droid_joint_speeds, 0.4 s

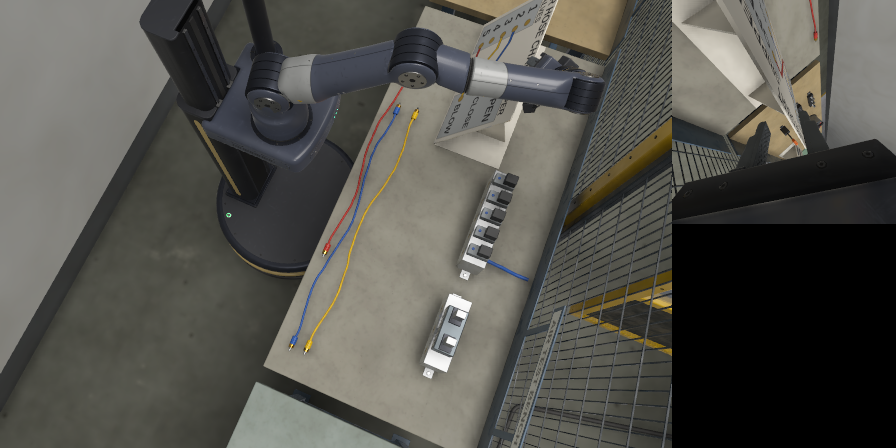R joints -14 64 26 43 102 120, 614 290 1140, -36 60 -71, -88 3 47, 40. Torso joints 590. Base. Camera 502 -540 2292, -14 24 -96, 91 41 -3

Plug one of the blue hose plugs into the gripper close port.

[0.34, -0.20, 0.24, -0.39, -0.24, -0.26, 0.80, 0.000, 0.000, 0.000, 0.000]
